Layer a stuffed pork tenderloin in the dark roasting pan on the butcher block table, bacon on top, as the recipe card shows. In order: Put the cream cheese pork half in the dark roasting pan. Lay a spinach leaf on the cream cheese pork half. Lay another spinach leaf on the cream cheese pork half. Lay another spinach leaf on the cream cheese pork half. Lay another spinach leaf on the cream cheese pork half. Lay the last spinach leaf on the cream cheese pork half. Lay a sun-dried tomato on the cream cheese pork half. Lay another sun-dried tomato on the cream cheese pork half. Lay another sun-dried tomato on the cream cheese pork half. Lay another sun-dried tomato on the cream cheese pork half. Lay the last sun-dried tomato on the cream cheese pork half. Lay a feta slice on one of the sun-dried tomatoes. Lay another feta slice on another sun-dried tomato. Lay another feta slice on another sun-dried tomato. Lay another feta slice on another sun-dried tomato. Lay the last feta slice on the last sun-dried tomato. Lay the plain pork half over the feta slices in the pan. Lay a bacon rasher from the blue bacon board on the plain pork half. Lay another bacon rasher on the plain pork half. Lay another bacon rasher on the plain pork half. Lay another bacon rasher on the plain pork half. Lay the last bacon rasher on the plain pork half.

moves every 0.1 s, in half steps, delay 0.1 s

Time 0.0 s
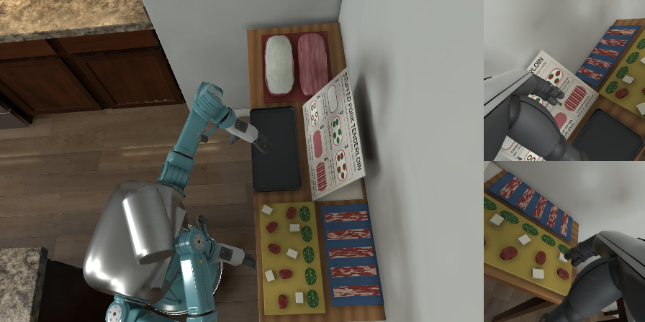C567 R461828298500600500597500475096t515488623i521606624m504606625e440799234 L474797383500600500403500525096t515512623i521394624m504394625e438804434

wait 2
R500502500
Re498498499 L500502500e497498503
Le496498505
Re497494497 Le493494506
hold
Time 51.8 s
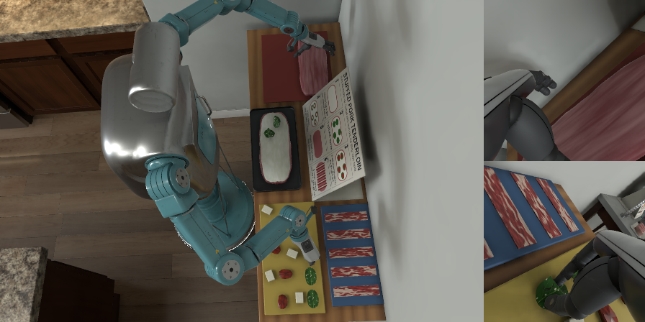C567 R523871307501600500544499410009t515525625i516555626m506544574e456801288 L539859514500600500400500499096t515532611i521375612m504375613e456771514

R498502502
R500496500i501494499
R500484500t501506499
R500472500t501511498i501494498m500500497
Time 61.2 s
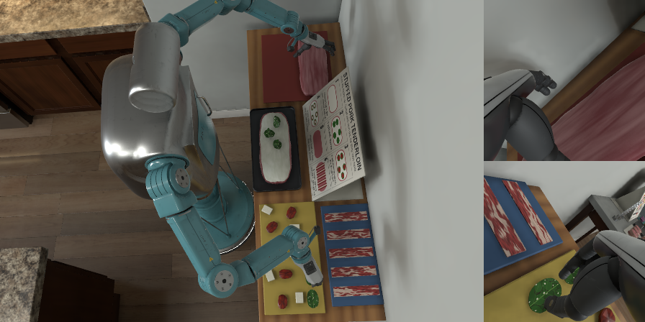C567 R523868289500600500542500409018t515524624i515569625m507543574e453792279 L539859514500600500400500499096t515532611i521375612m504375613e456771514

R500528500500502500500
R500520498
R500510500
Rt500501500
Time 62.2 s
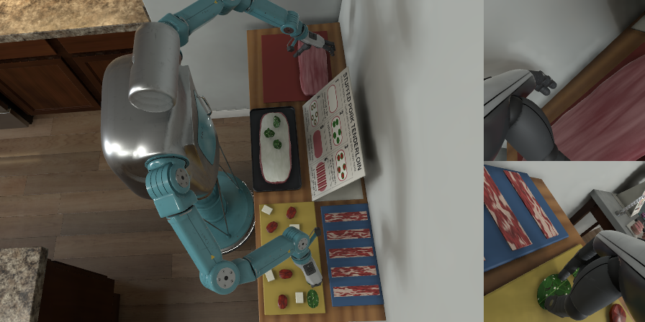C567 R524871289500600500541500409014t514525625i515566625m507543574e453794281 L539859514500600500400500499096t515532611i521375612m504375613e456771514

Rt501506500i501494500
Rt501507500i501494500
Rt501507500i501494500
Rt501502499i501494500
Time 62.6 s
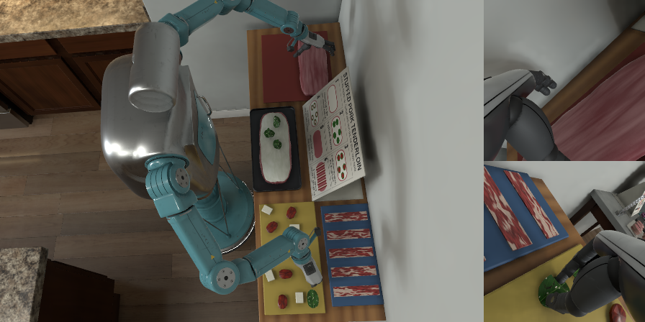C567 R523871289500600500541500409008t514528625i516560626m507543574e453794281 L539859514500600500400500499096t515532611i521375612m504375613e456771514

Ri501494500
Ri500494499
Ri500494499
Rt500501500i501494499
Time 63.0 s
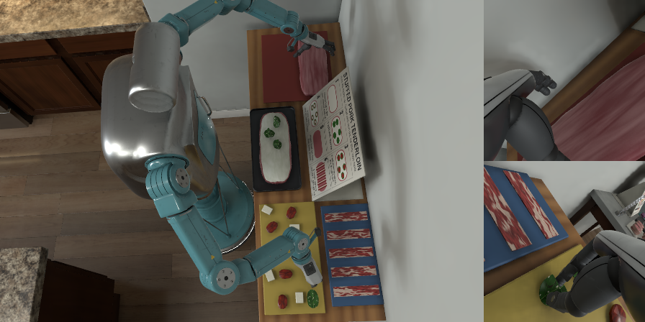C567 R524871289500600500541500409004t515529624i516553626m507543574e453794281 L539859514500600500400500499096t515532611i521375612m504375613e456771514

R498502500
R498494500t500503499i500498499
R498484498t501507498i501495498m500500499
R500472498t501511497i501492497m500500497
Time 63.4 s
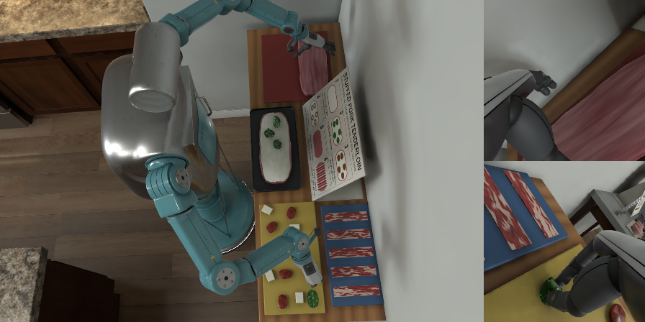C567 R523871289500600500541500409000t515531624i517548625m507543574e453793280 L539859514500600500400500499096t515532611i521375612m504375613e456771514

R502464500
R502462500i501492497m500500497
R502472500m500500497
R500488500t501510498m500500497
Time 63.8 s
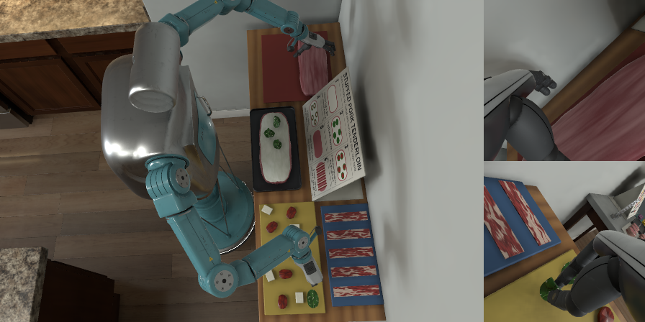C567 R524863289500600500541500409000t515532624i517548624m507543570e453790278 L539859514500600500400500499096t515532611i521375612m504375613e456771514

Rm500500497
Ri502492497m500500497
Rt501510497i502491496m500500497
Rt501511497i502489496m500500497
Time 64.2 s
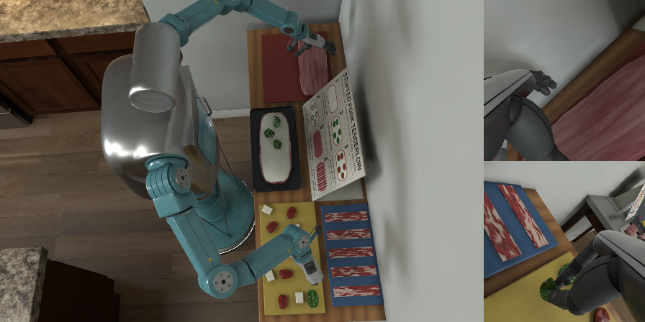C567 R524863289500600500541500409000t515533624i518548625m507543566e453790278 L539859514500600500400500499096t515532611i521375612m504375613e456771514

Rt501512497m500501498
Rm500501498
hold
Rm500501499
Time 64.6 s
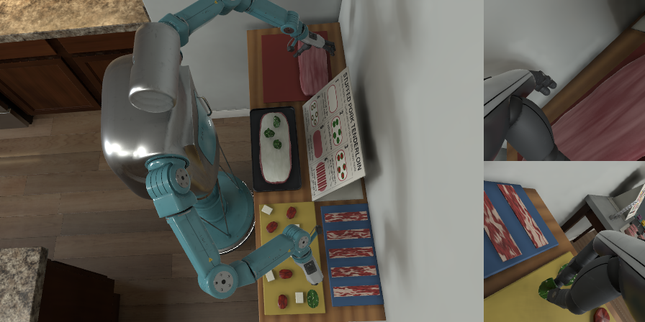C567 R524863289500600500541500409000t516533624i519548625m507544563e453790278 L539859514500600500400500499096t515532611i521375612m504375613e456771514

Ri501488495
hold
hold
Rt500512496
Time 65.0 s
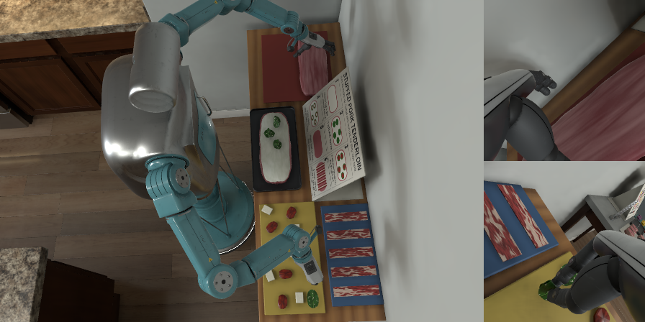C567 R524863289500600500541500409000t516534624i521547625m507545563e453790278 L539859514500600500400500499096t515532611i521375612m504375613e456771514

hold
Rt501512497
hold
hold
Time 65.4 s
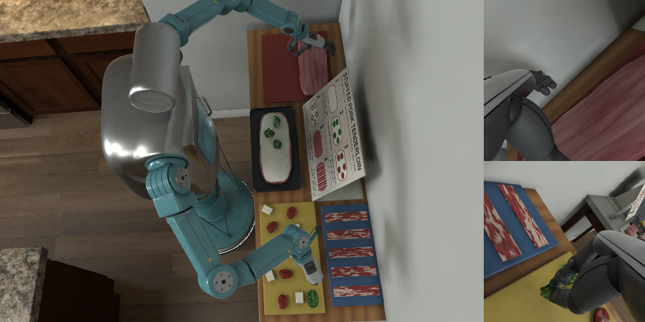C567 R524863289500600500541500409000t514535624i522546624m507545563e453790278 L539859514500600500400500499096t515532611i521375612m504375613e456771514

R494496514500496500500
R485492534500490500500
R475490558500482500500
R469486576500474500500e496496496
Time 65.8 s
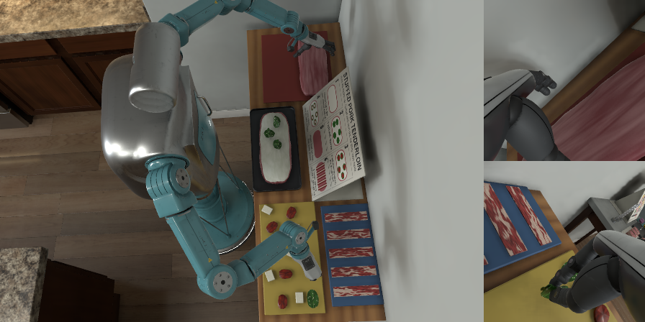C567 R521861293500600500546500411000t513535624i522546624m507545563e452790277 L539859514500600500400500499096t515532611i521375612m504375613e456771514

R467482589500470500500t503511497
R464482597500470500500
R462488603500468500500
R464488605500466500500
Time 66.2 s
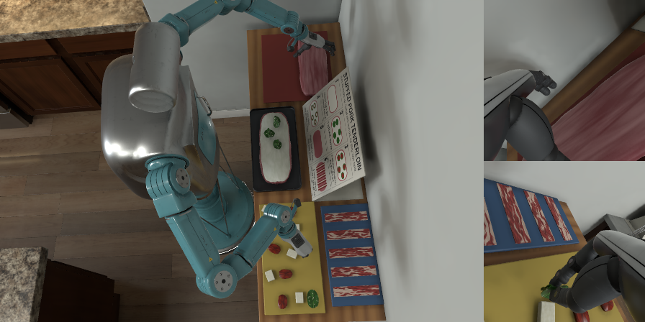C567 R514858313501600499564499423000t513535624i522546624m507545563e452791278 L539859514500600500400500499096t515532611i521375612m504375613e456771514

R464492607502466502500e516528528
R466494607500468502500e521530534
R470496608500468500500
R472498608500466500500
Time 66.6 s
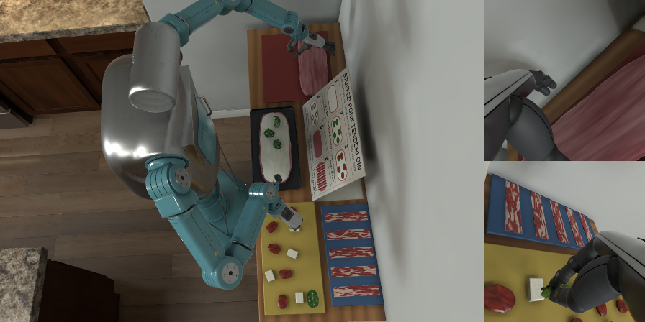C567 R506856339501600499582499443000t513536624i522546624m507545563e456799286 L539859514500600500400500499096t515532611i521375612m504375613e456771514

R472500608500466500500
R472502608500468502500e525534558
R472502608502468502500e525530560
R472502606502466500500e523530562
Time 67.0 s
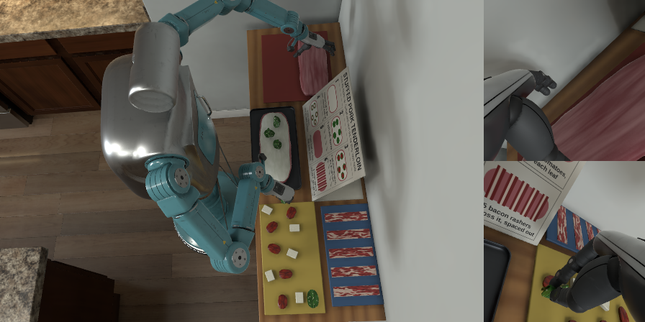C567 R501856359500600499593500462000t513536624i522546624m507545563e459805295 L539859514500600500400500499096t515532611i521375612m504375613e456771514

R470504606500466500500e521528566
R472502608500468500500e521524572
R474502608500468500500e519520574
R474502608502468500500e519516574
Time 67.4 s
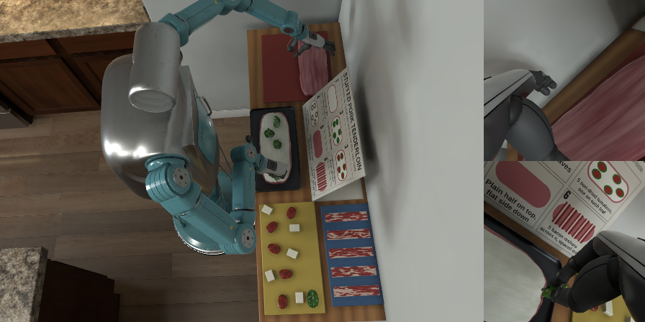C567 R494857384501600499599499489000t513536624i522546624m507545563e465812314 L539859514500600500400500499096t515532611i521375612m504375613e456771514

R477510596502472500500
R481526578500478500500
R487536550500486500500
R494540524
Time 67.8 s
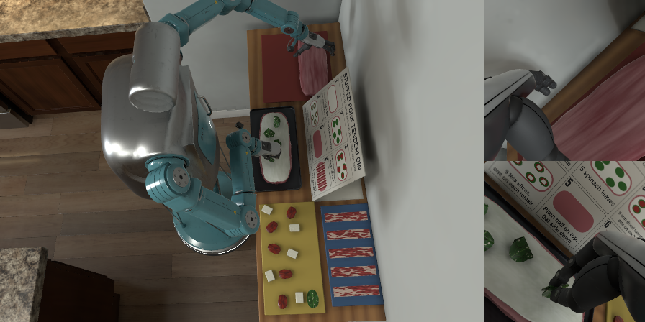C567 R490861401501600499600499505000t513536624i522546624m507545563e466815327 L539859514500600500400500499096t515532611i521375612m504375613e456771514

R498530506
R500514500
hold
hold
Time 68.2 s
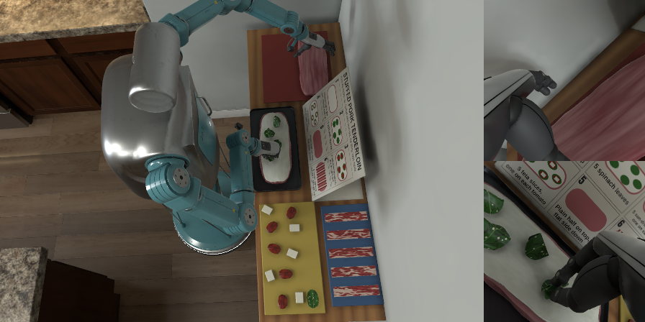C567 R490865402501600500600499506000t513536624i522546624m507545563e465816327 L539859514500600500400500499096t515532611i521375612m504375613e456771514

hold
Rt503504498i497497498m500499503
Rt503495500i496510501m500499506
Rt503489500i496519501m500499510
Rt503488501i496522501m500499508
Rm500500505
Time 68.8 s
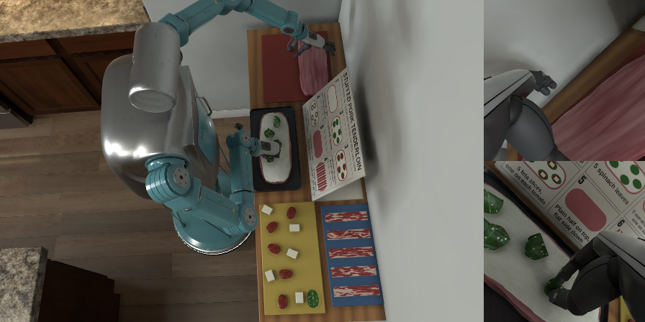C567 R490865402501600500600499506007t515529624i518559625m507544571e465816327 L539859514500600500400500499096t515532611i521375612m504375613e456771514

Rt500497500i498506500
hold
hold
hold
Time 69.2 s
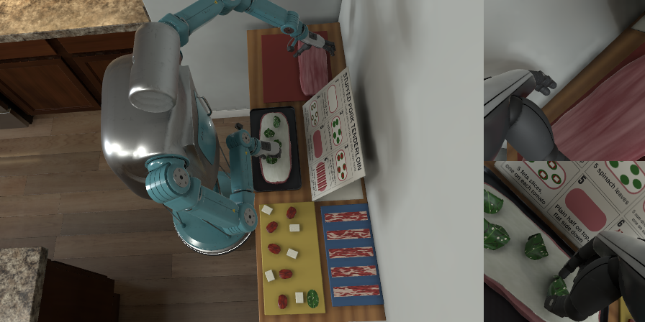C567 R490865402501600500600499506018t515524624i515570626m507544574e465816327 L539859514500600500400500499096t515532611i521375612m504375613e456771514

R500496498
R500476496
R502458488500502500500e514488488
R509460458500508500500e510484468
